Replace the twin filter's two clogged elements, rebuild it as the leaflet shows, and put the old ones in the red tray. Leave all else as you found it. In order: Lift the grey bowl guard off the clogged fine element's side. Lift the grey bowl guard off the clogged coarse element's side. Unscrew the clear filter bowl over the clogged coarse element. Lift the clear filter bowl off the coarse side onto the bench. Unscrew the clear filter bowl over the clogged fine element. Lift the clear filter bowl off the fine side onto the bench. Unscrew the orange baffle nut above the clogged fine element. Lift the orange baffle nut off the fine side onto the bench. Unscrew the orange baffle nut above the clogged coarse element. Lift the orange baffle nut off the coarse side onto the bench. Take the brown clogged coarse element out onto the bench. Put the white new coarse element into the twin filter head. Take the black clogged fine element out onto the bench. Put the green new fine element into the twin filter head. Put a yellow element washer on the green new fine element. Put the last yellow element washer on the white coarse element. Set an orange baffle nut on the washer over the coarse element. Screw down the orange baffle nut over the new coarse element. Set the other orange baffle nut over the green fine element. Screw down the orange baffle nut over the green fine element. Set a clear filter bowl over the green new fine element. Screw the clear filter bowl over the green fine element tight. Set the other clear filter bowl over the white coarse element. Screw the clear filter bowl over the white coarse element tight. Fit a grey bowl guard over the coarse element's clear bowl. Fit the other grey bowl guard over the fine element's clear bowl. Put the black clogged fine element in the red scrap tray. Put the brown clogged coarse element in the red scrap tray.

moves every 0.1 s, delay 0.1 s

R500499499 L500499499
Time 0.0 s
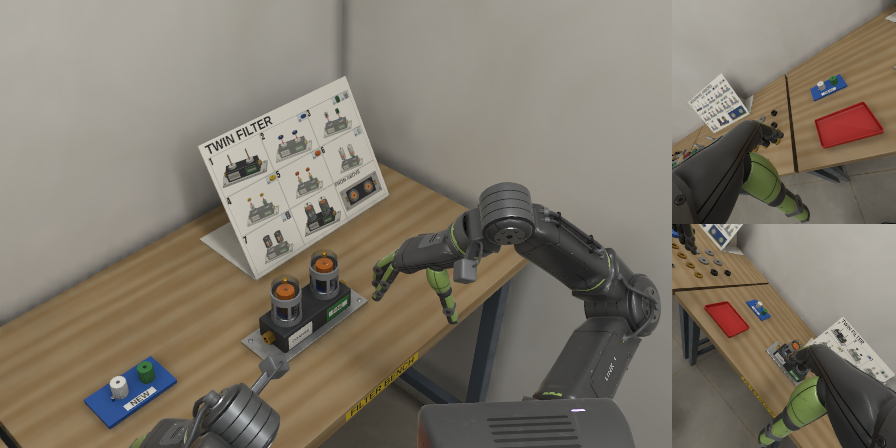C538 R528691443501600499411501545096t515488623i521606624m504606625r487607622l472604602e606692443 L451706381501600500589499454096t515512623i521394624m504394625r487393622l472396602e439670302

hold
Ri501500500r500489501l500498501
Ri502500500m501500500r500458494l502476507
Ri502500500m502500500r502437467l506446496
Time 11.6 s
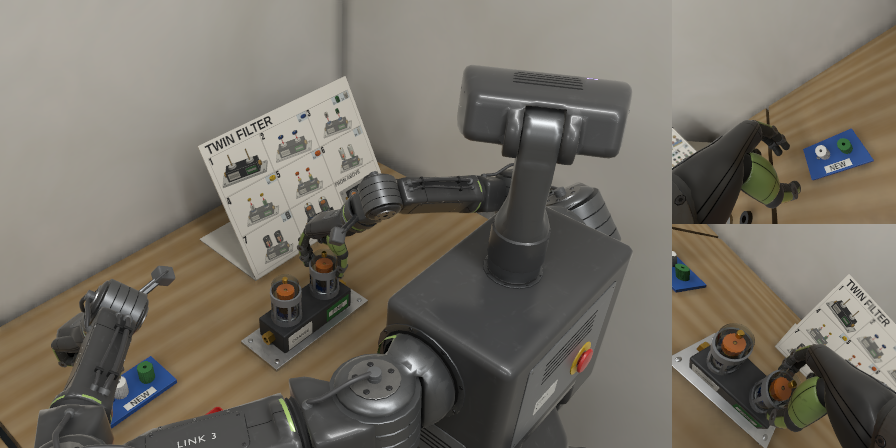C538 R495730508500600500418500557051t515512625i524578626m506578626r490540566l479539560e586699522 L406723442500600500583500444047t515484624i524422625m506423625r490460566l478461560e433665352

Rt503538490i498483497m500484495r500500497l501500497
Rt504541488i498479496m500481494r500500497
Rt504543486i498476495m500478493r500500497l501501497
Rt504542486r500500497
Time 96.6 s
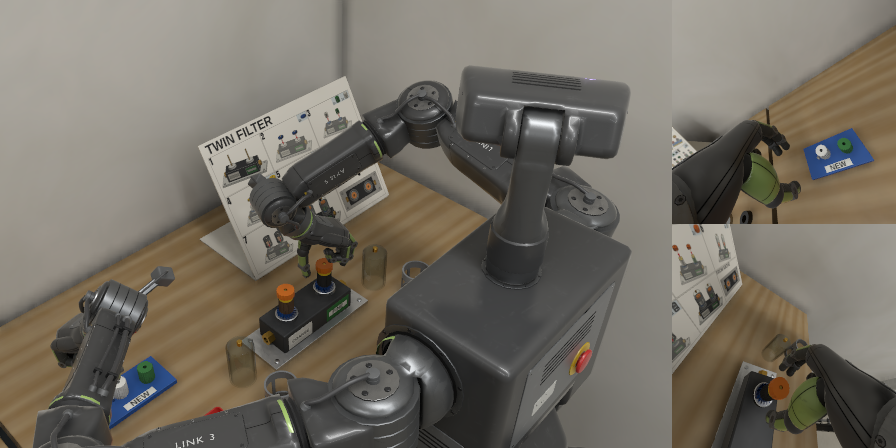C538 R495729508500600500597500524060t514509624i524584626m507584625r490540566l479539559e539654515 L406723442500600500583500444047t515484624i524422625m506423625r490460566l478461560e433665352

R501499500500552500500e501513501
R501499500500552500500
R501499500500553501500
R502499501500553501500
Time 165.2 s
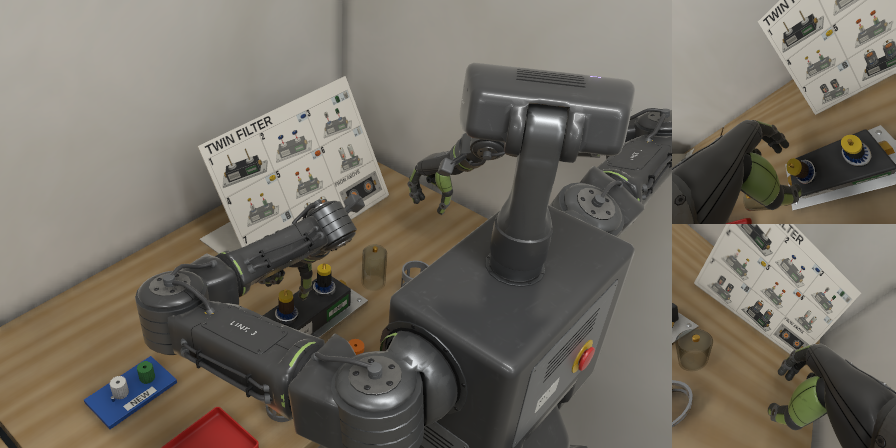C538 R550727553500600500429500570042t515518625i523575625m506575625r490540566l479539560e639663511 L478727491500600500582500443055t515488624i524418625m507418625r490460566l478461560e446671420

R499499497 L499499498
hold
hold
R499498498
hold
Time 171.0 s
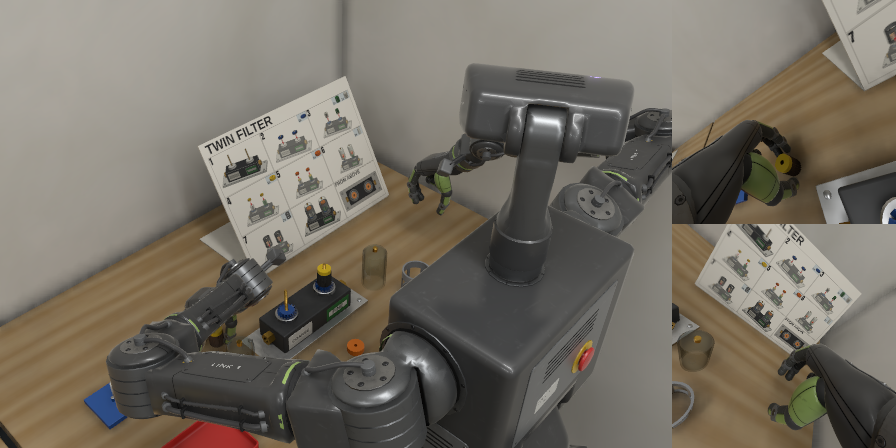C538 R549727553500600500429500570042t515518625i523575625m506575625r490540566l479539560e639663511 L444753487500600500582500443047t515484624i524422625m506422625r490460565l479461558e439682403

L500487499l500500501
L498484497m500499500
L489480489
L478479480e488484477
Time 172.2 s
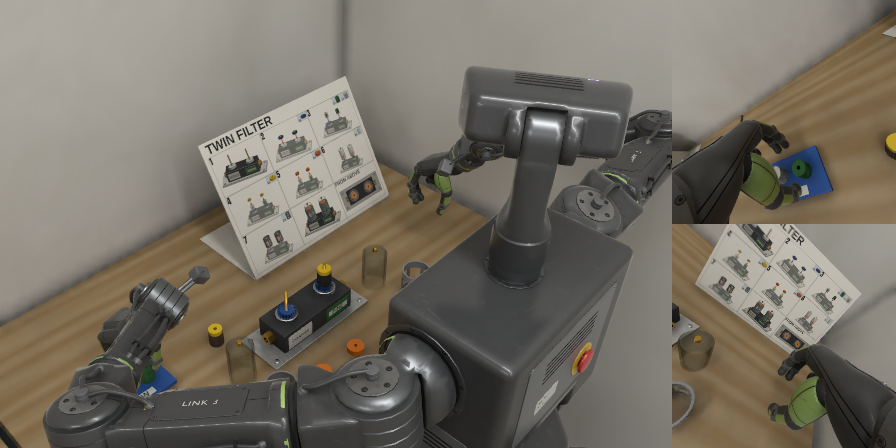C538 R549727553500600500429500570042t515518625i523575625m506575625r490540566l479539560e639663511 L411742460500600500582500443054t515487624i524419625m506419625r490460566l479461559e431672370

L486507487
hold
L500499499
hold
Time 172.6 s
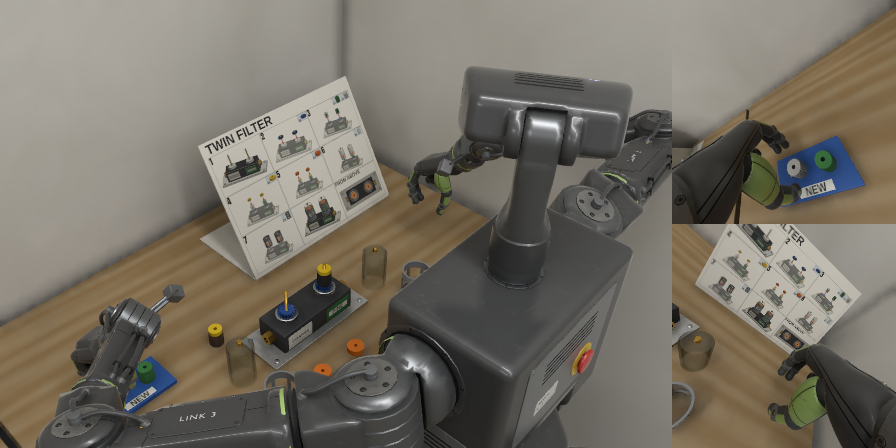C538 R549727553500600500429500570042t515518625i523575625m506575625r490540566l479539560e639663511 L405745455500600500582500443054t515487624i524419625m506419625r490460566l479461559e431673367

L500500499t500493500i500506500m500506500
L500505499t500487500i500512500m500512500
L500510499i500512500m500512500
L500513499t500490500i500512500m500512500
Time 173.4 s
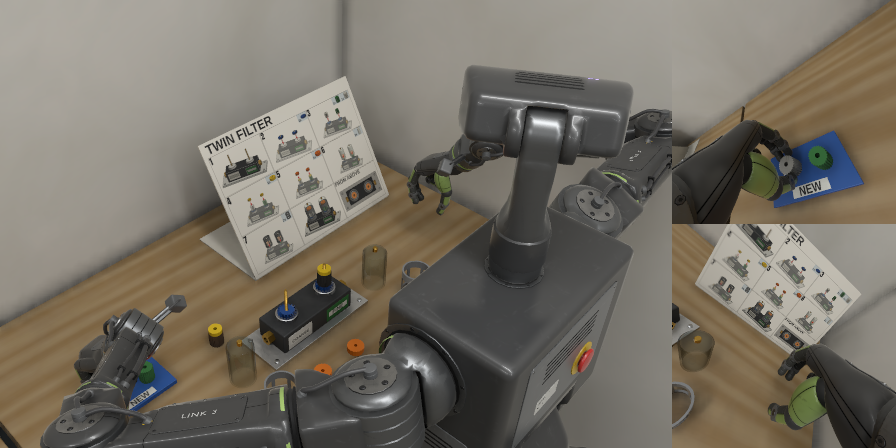C538 R549727553500600500429500570042t515518625i523575625m506575625r490540566l479539560e639663511 L405751455500600500582500443023t515473624i524435626m506435626r490460566l479461559e431675369

Lt501489497i499505498m500504498r500500497l501500497
Lt501488497i499505498m500505498
Lt501487496i499507498m500506498r500500497l501499497
Lt501488497r500500497l501500497
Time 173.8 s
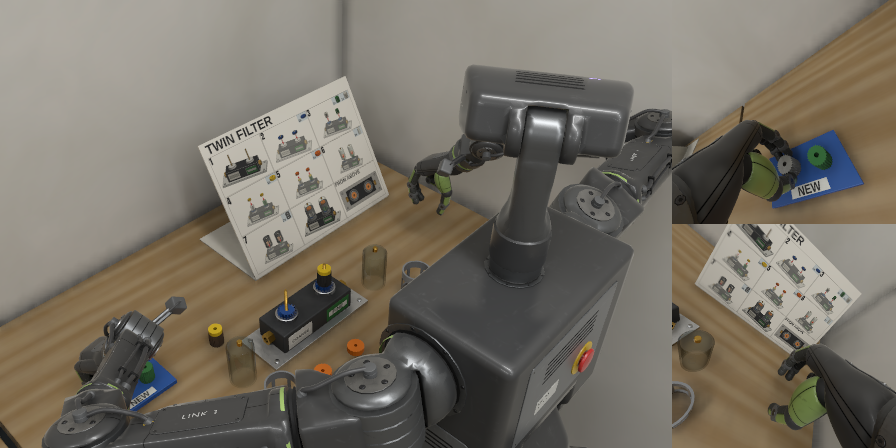C538 R549727553500600500429500570042t515518625i523575625m506575625r490540566l479539560e639663511 L405752455500600500582500443020t515471624i523436625m506436625r490460562l479461556e431675369

Lr500500497l500500498
Lr500500497l500500498
hold
Lr500499497l500499498
L501495499
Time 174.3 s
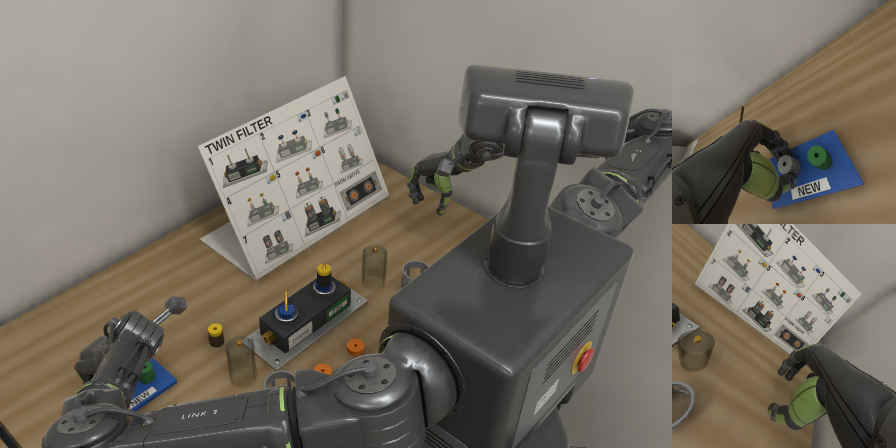C538 R549727553500600500429500570042t515518625i523575625m506575625r490540566l479539560e639663511 L405752455500600500582500443020t515472624i523436625m506436625r490460559l479461553e431675369

L501490499
L500482499r499499499l500499499
L502477499
L512473504500499500500
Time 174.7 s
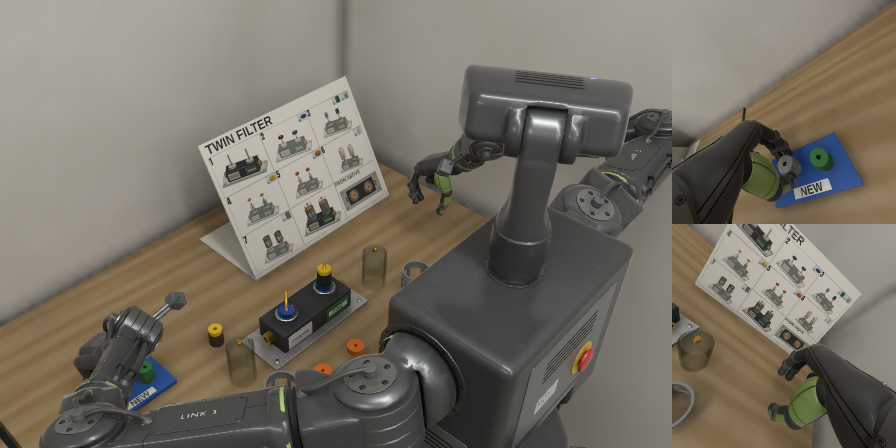C538 R549727553500600500429500570042t515518625i523575625m506575625r490540566l479539560e639663511 L405745455500600500582500443020t515472624i523436625m506436625r490458557l478459551e431672368

L525472511500498500500r500499499l500499499
L536476517500497500500
L543481521500497500500e499494526
L546484523499497500500e500494533
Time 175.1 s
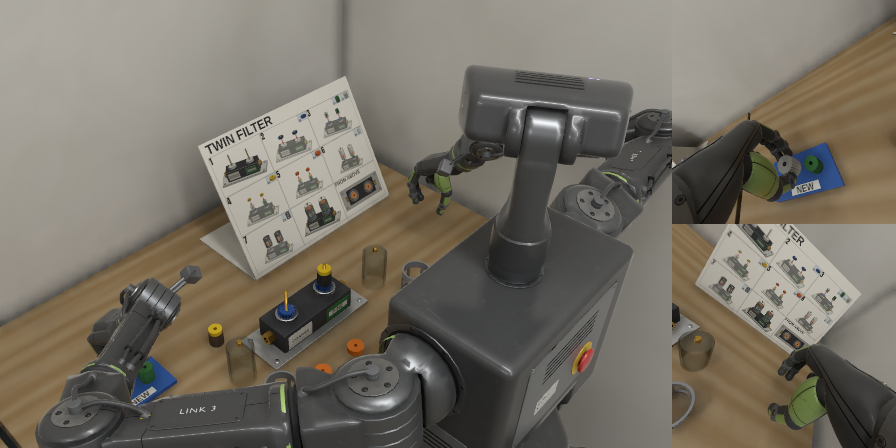C538 R549727552500600500429500570042t515518625i523575625m506575625r490540566l479539560e639663511 L419735462500600501584500446020t515472624i523436625m506436625r490458556l478458551e430670374

L547484523499497500500e502497536
L547484522500497500500e504499537
L547484521500497500500e506498539
L546485521500497499500e508497540
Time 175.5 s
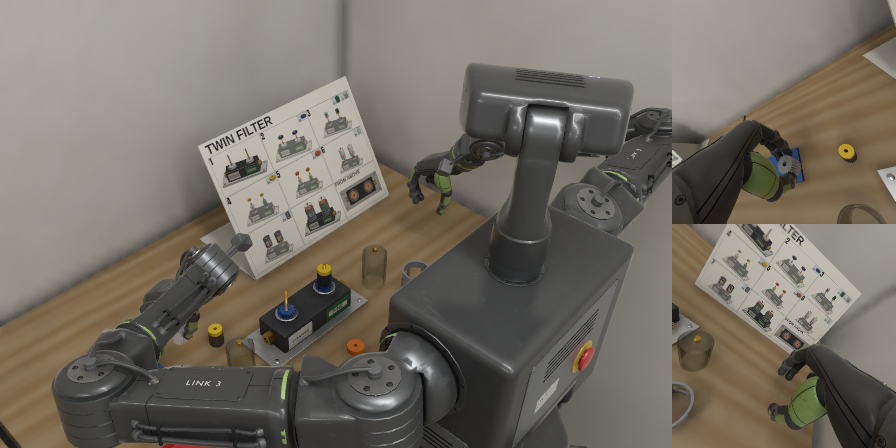C538 R549727553500600500429500570042t515518625i523575625m506575625r490540566l479539560e638663511 L440729472500600500587500450020t515472624i523436625m506436625r490458556l478458551e432669389

L546484522500497500500e511497542
L546484522500497500500e515495545
L547484522500497500500
L547486522500497500500
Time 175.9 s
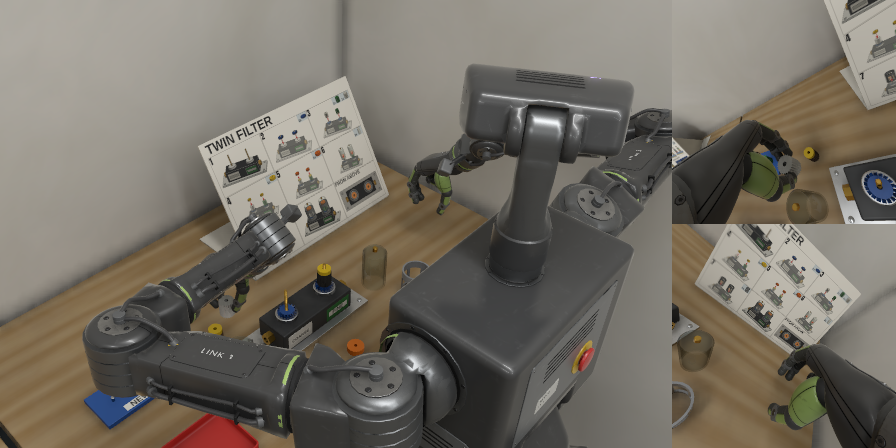C538 R549727553500600500429500570042t515518625i523575625m506575625r490540566l479539560e639663511 L457723481500600500589500454020t515472624i523436625m506436625r490458556l478458551e438667408

L545488522500497500500
L538497518500497499500
L528505512e519504525
L514505505500499500500
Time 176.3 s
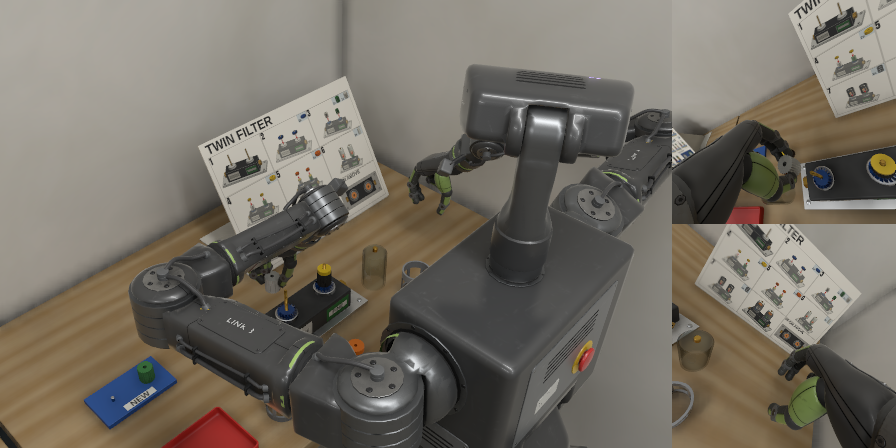C538 R549727553500600500429500570042t515518625i523575625m506575625r490540566l479539560e638663511 L476721491500600500591500458020t515472624i523436625m506436625r490458556l478458551e448668422

L504501501
hold
hold
L501501498
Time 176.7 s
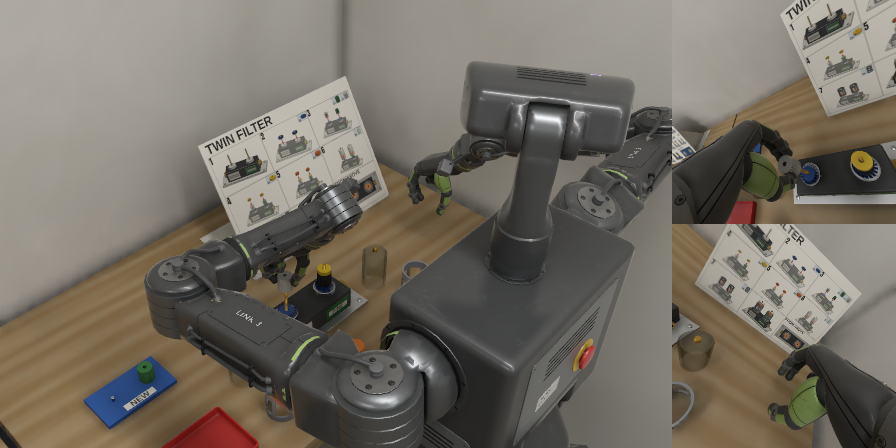C538 R549727552500600500429500570042t515518625i523575625m506575625r490540566l479539560e638662511 L477722491500600500591500458020t515472624i523436625m506436625r490458556l478458551e449668424

L501503499
L500504499
L500503499
L500503498
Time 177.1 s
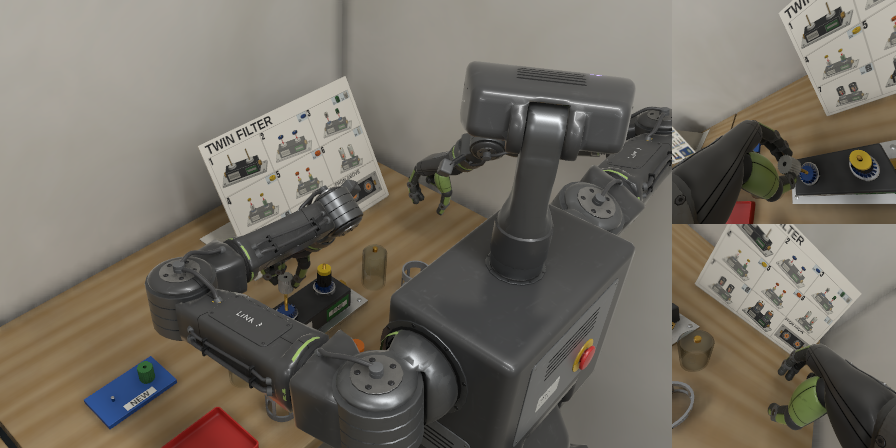C538 R549727553500600500429500570042t515518625i523575625m506575625r490540566l479539560e638662511 L477724491500600500591500458020t515472624i523436625m506436625r490458556l478458551e449669424

L500503498
hold
hold
hold
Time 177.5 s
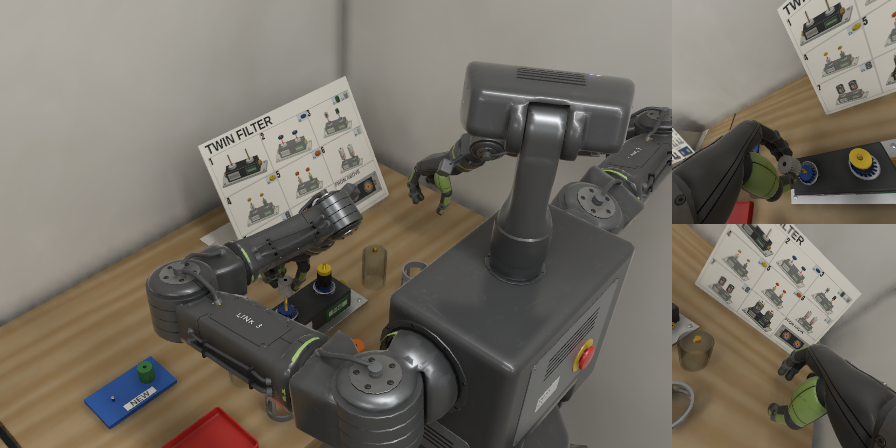C538 R549727553500600500429500570042t515518625i523575625m506575625r490540566l479539560e638662511 L477725491500600500591500458020t515472624i523436625m506436625r490458556l478458551e449670424

L500505499
L500512499
L500516498
L500515498
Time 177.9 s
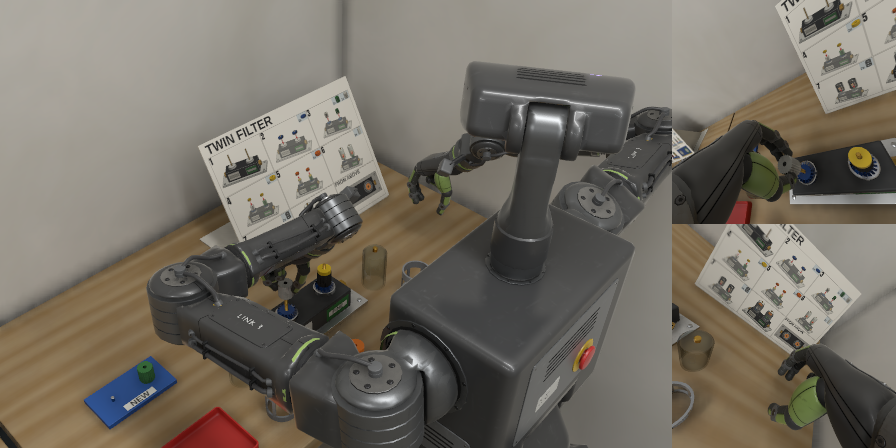C538 R549727553500600500429500570042t515518625i523575625m506575625r490540566l479539560e638662511 L477729491500600500591500458020t515472624i524436625m506436625r490458556l478458551e449672423

L500515499
L501514499
L500510499
L500506498501500500500e500500501
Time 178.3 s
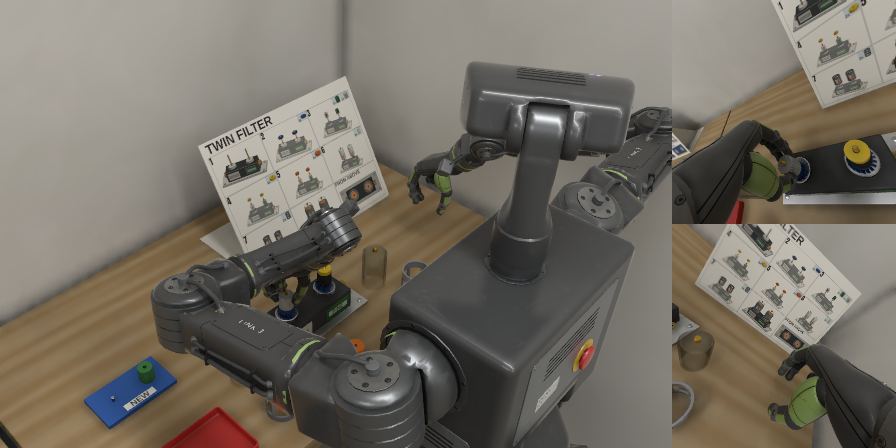C538 R549727553500600500429500570042t515518625i523575625m506575625r490540566l479539560e638662511 L477735491500600500591500458020t515472624i524436625m506436625r490458556l478458551e450676423

L500503498e500499501
hold
hold
hold
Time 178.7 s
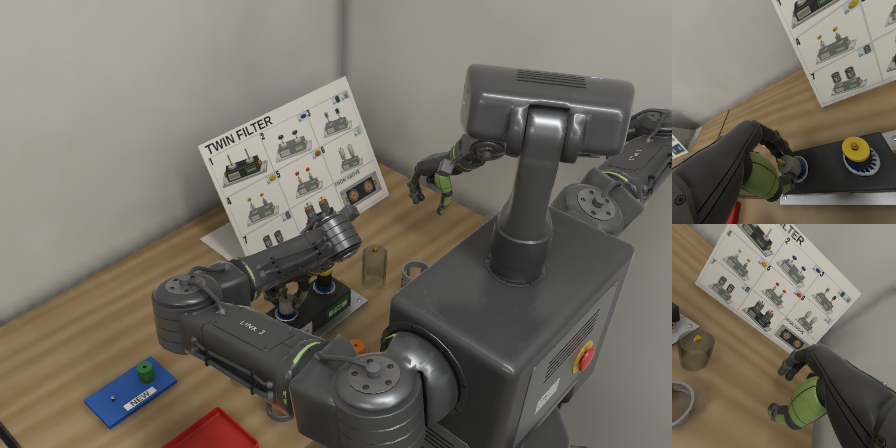C538 R549727553500600500429500570042t515518625i523575625m506575625r490540566l479539560e638663511 L477736491500600500591500458020t515472624i524436625m506436625r490458556l478458551e450675423

Lt500491498i500505499m500504499
Lt500497500i500502500m500501500
L500499499t500501500i500499500m500499500
Lt500503500i499497500m500497500
Lt500505500i500495500m500495500
Lt500506500i500493500m500492500r500500503l500502504
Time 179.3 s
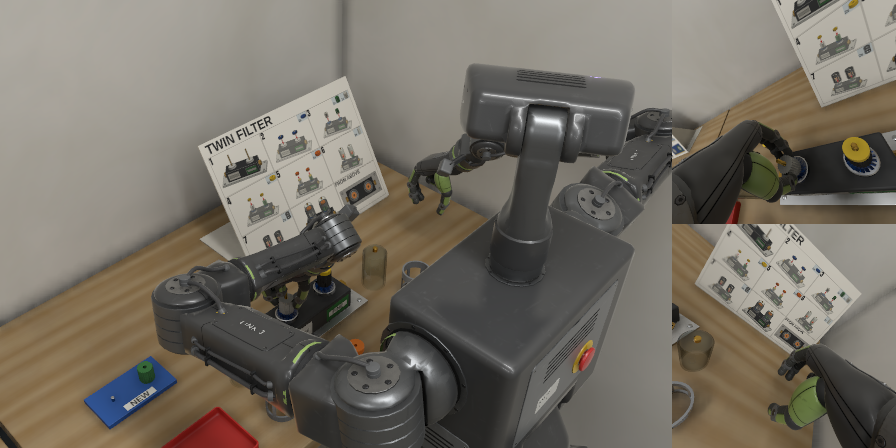C538 R549727553500600500429500570042t515518625i523575625m506575625r490540566l479539560e638663511 L477736491500600500591500458029t515476624i524432625m506432625r490458556l478458551e450675423

Lt500504500m500495500r500501504l500501503
Lr500500505l501502506
Lr500501505l501500503
Lr500500503l500500503
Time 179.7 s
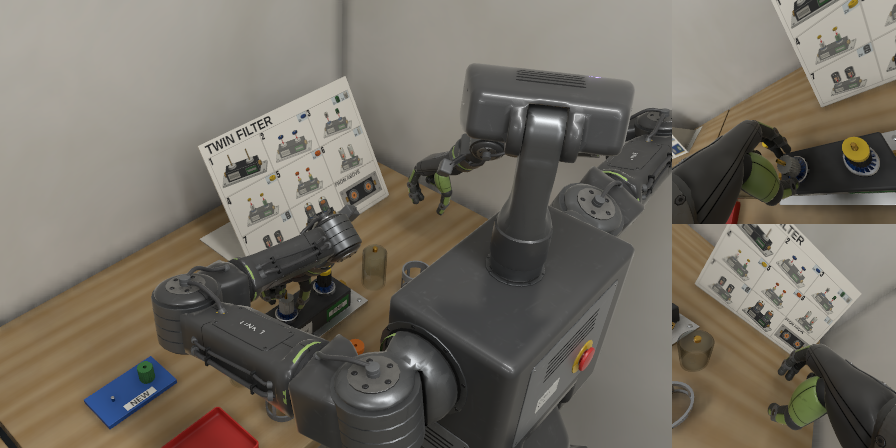C538 R549727553500600500429500570042t515518625i523575625m506575625r490540566l479539560e638663511 L477736491500600500591500458036t514479624i524428625m506428625r490458562l479460556e450675423

Lr500500502l500500502
Lr500500502
hold
Ll500500501
Lr500501501
hold
Lr500501501l501501501
L500498498t501502500i500498500m500498500
L500495498
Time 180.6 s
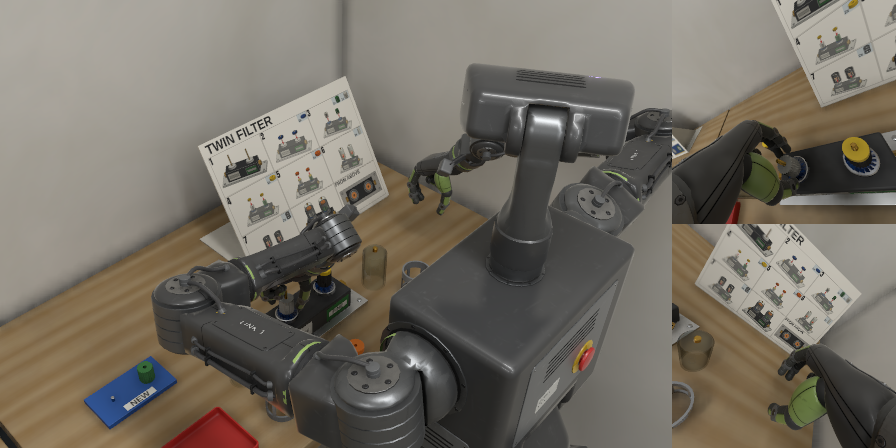C538 R549727553500600500429500570042t515518625i523575625m506575625r490540566l479539560e638663511 L477736491500600500591500458036t514479624i524428625m506428625r490460566l479461559e450675423

L500490498m500498500
L500479499
L501471500
L507472505500502500500
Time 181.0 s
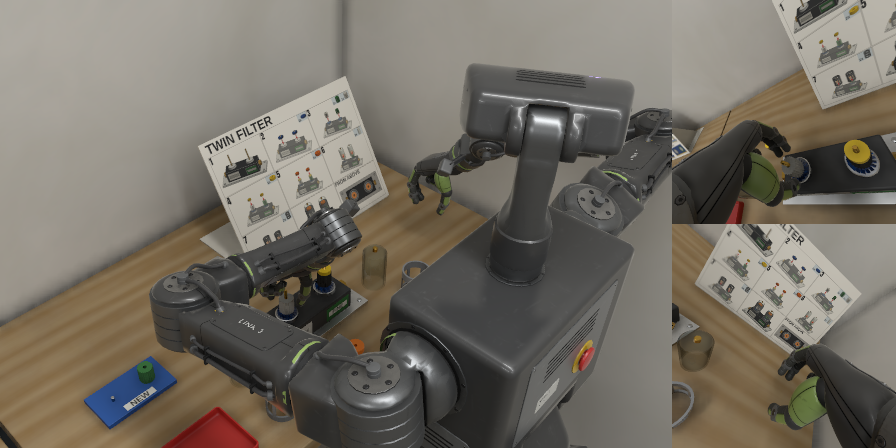C538 R549727553500600500429500570042t515518625i523575625m506575625r490540566l479539560e638663511 L477730491500600500591500458040t515481624i524426625m506426625r490460566l479461560e449672424

L514478512500505500500
L523487522500506500500e519491522
L529495529500506500500e527494528
L532502531500506500500
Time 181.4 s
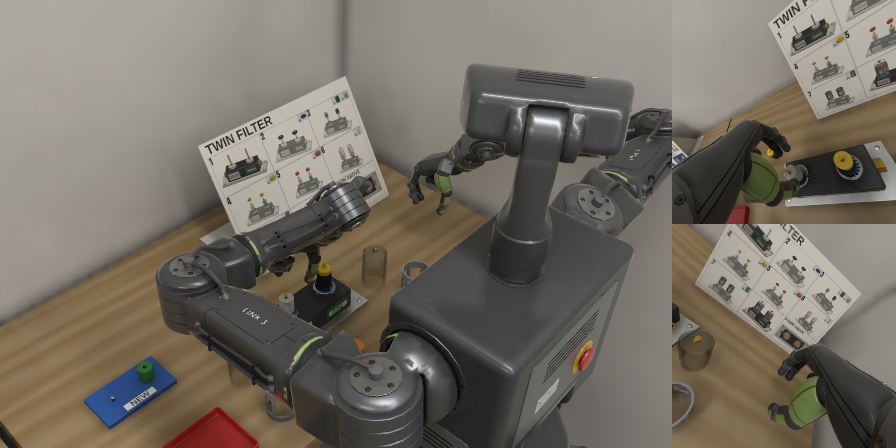C538 R549727553500600500429500570042t515518625i523575625m506575625r490540566l479539560e638663511 L485722499500600500588500452040t515481624i524426625m506426625r490460566l479461560e456668432

L529507528500507500500
L519518517500506500500
L507527506501505500500e509526502
L500523500e503527497
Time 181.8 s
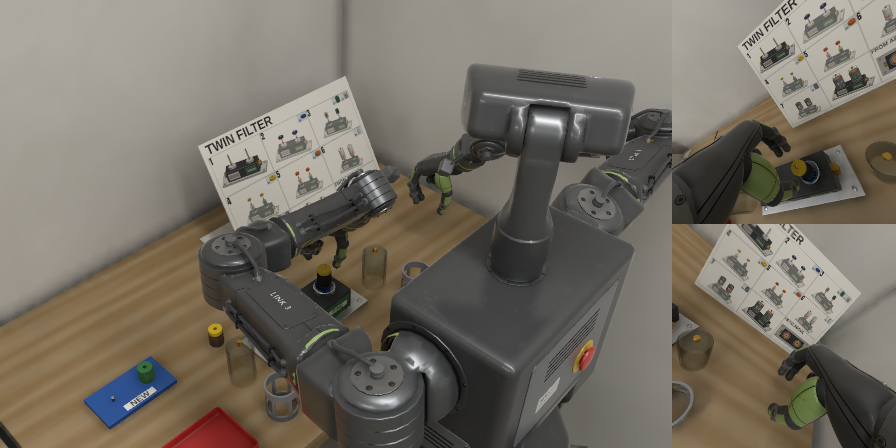C538 R550727553499600500429500570042t515518625i523575625m506575625r490540566l479539560e638663511 L495728509500600499583500445040t515481624i524426625m506426625r490460566l479461560e465674437

L499514498e503519498
L500509498e503515498
L501507499e504513499
L500504499500500500500
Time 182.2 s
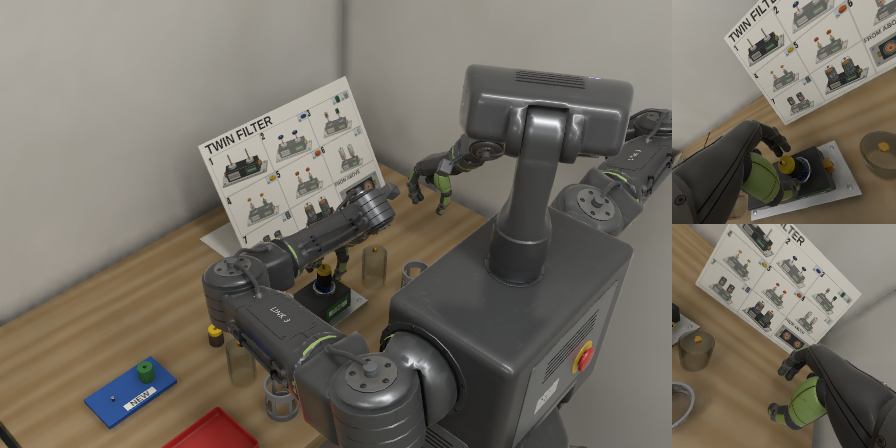C538 R549727553500600500429500570042t515518625i523575625m506575625r490540566l479539560e638663511 L495735509500600500582500443040t515481624i524426625m506426625r490460566l479461560e465681436

hold
hold
L500499498
Lt500494500i500506500m500506500
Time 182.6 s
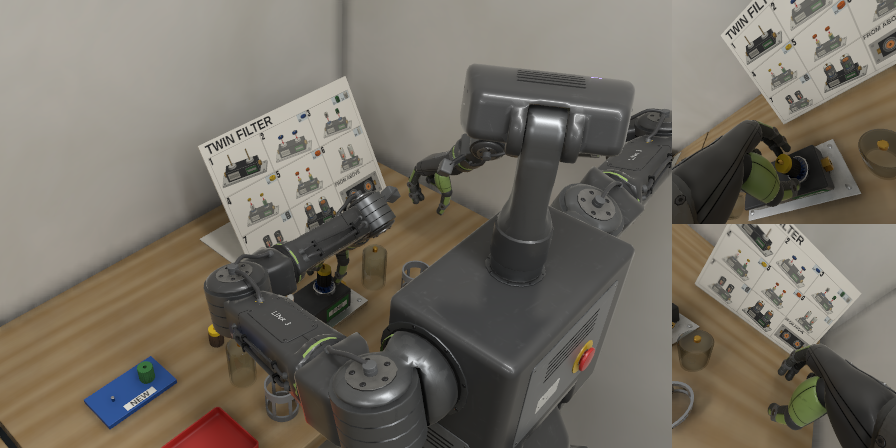C538 R549727553500600500429500570042t515518625i523575625m506575625r490540566l479539560e638663511 L495736509500600500582500443040t515481624i524426625m506426625r490460566l479461560e465681436

Lt500498500i500501500m500501500
Lt500493499i500503499m500502499r500500499l500500499
Lt500496500i500505500m500505500r500499500l500499500
Li500504500m500504500r500499500l500499500
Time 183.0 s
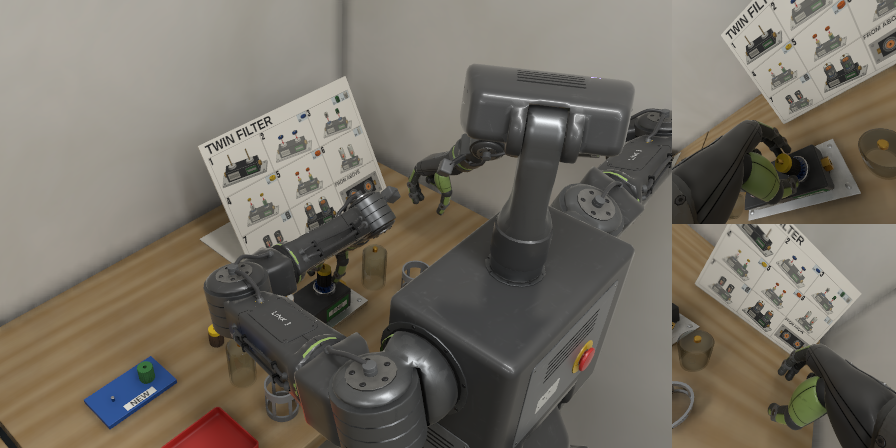C538 R549727553500600500429500570042t515518625i523575625m506575625r490540566l479539560e638663511 L495736509500600500582500443029t516475624i524431625m506430625r490460566l479461559e465681436

Lt499498500i500504500m500504500r500500501l500500501
Lt499497500i500504500m500504500r500501500
Lt500497500
Lt500499500i499500500m500500499l500500499
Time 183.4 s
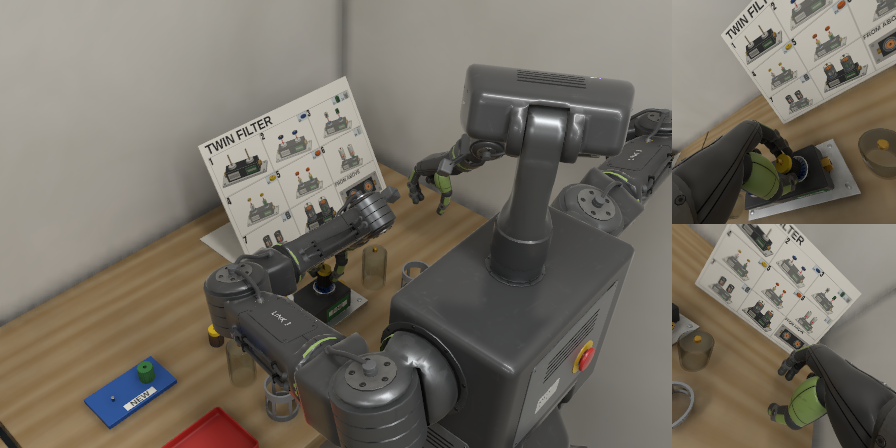C538 R549727553500600500429500570042t515518625i523575625m506575625r490540566l479539560e638663511 L495736509500600500582500443023t515473624i524435625m506435625r490460566l479461560e465681436

Lt501494498i499502499m500501499r500500498l500500498
Lt501489497i499504498m500504498r500500497l501500497
Lt501489497i500505498r500500497
Li500506499m500506499r500500497l501499497
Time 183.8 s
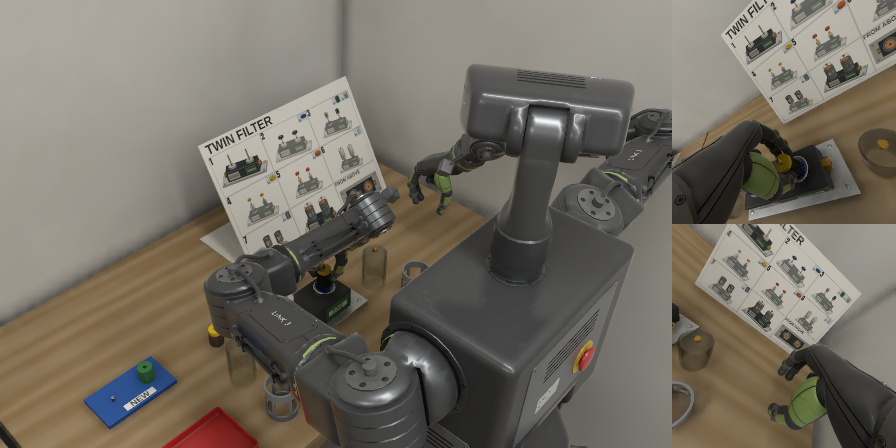C538 R549727553500600500429500570042t515518625i523575625m506575625r490540566l479539560e638663511 L495736509500600500582500443021t515471624i524435625m506434624r490460563l479461557e465681436

Lr500500497
Li499506499r500500497l500500498
Lt501489498r500500497l500500498
hold
